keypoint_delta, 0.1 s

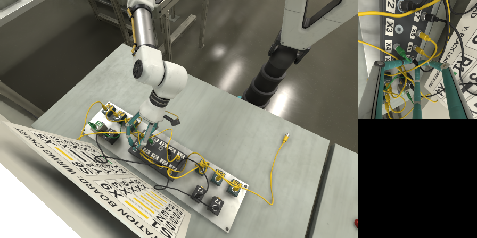R -170 606 206, -48 77 -42, -59 -64 -50, 16, tips 0 -24 199, 8 5 200, -8 4 200. Base. Camera 688, -2 89 46, 100 2 0

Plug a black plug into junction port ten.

R499506500493490494510509509t500499500i490497497m510496497 B500500500
